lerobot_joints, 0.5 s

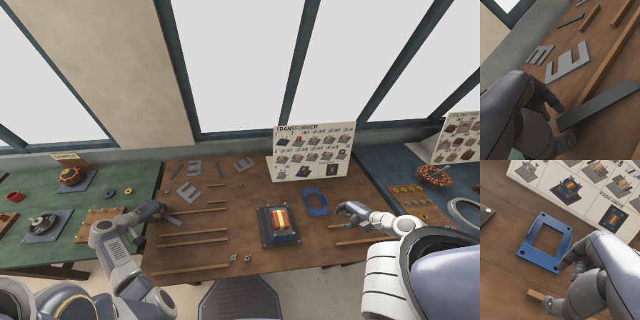R joints -51 -51 74 95 78 -52 -31, 309 -444 887, 1 18 -98, 100 -2 0, 24, tips 15 20 124, 15 74 125, 6 43 74, -10 41 66, -21 39 59. L joints 21 6 23 79 48 -76 -85, 436 316 822, 20 -13 -97, -82 52 -23, 19, tips 15 -23 124, 15 -70 125, 7 -44 74, -10 -40 66, -22 -39 60. Torso joints 682. Base. Camera 109 -9 1543, 65 -7 -76, -10 -99 0
{"right_j1.pos": -51.0, "right_j2.pos": -51.5, "right_j3.pos": 73.8, "right_j4.pos": 95.4, "right_j5.pos": 77.6, "right_j6.pos": -51.9, "right_j7.pos": -31.5, "right_grip.pos": 25, "right_thumb_x.pos": 15.2, "right_thumb_y.pos": 19.8, "right_thumb_z.pos": 124.4, "right_index_x.pos": 14.6, "right_index_y.pos": 73.6, "right_index_z.pos": 125.2, "right_middle_x.pos": 6.5, "right_middle_y.pos": 43.4, "right_middle_z.pos": 74.0, "right_ring_x.pos": -9.9, "right_ring_y.pos": 40.6, "right_ring_z.pos": 65.9, "right_little_x.pos": -21.3, "right_little_y.pos": 39.0, "right_little_z.pos": 59.2, "left_j1.pos": 21.4, "left_j2.pos": 5.7, "left_j3.pos": 22.6, "left_j4.pos": 79.4, "left_j5.pos": 48.4, "left_j6.pos": -76.1, "left_j7.pos": -85.4, "left_grip.pos": 19, "left_thumb_x.pos": 14.9, "left_thumb_y.pos": -23.5, "left_thumb_z.pos": 124.4, "left_index_x.pos": 15.0, "left_index_y.pos": -70.4, "left_index_z.pos": 125.4, "left_middle_x.pos": 6.6, "left_middle_y.pos": -43.8, "left_middle_z.pos": 74.1, "left_ring_x.pos": -9.8, "left_ring_y.pos": -40.3, "left_ring_z.pos": 66.0, "left_little_x.pos": -21.6, "left_little_y.pos": -39.2, "left_little_z.pos": 59.9, "t1.pos": 682.0, "forward.pos": 0.0, "left.pos": 0.0, "turn_left.pos": 0.0}

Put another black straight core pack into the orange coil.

{"right_j1.pos": -51.0, "right_j2.pos": -51.5, "right_j3.pos": 73.8, "right_j4.pos": 95.4, "right_j5.pos": 77.6, "right_j6.pos": -51.9, "right_j7.pos": -31.5, "right_grip.pos": 25, "right_thumb_x.pos": 14.6, "right_thumb_y.pos": 19.8, "right_thumb_z.pos": 124.4, "right_index_x.pos": 14.4, "right_index_y.pos": 73.2, "right_index_z.pos": 125.2, "right_middle_x.pos": 6.4, "right_middle_y.pos": 43.5, "right_middle_z.pos": 74.1, "right_ring_x.pos": -10.0, "right_ring_y.pos": 40.9, "right_ring_z.pos": 65.9, "right_little_x.pos": -21.1, "right_little_y.pos": 38.9, "right_little_z.pos": 58.8, "left_j1.pos": 21.5, "left_j2.pos": 5.6, "left_j3.pos": 22.7, "left_j4.pos": 79.7, "left_j5.pos": 48.4, "left_j6.pos": -76.4, "left_j7.pos": -85.3, "left_grip.pos": 11, "left_thumb_x.pos": 14.9, "left_thumb_y.pos": -29.5, "left_thumb_z.pos": 124.4, "left_index_x.pos": 15.0, "left_index_y.pos": -65.4, "left_index_z.pos": 125.4, "left_middle_x.pos": 6.6, "left_middle_y.pos": -43.7, "left_middle_z.pos": 74.2, "left_ring_x.pos": -9.7, "left_ring_y.pos": -40.4, "left_ring_z.pos": 65.5, "left_little_x.pos": -21.5, "left_little_y.pos": -39.1, "left_little_z.pos": 60.0, "t1.pos": 681.9, "forward.pos": 0.0, "left.pos": 0.1, "turn_left.pos": 0.0}
